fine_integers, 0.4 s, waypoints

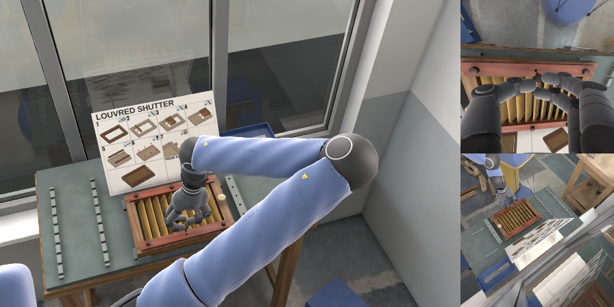R 380 -554 103, 6 12 -99, 32 94 14, 1, tips 0 -13 159, 15 16 161, -15 5 158. Base. Camera -363 -110 1386, 52 -43 -74, -61 -79 3
37959,-55418,10314,5153,30569,2055,111,0,-1317,15877,1517,1636,16060,-1517,453,15832,0,0,0

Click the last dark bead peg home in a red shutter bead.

37904,-55422,9237,5152,30572,2061,0,0,-1021,15674,1517,1149,15859,-1517,423,15812,-2,-5,-5
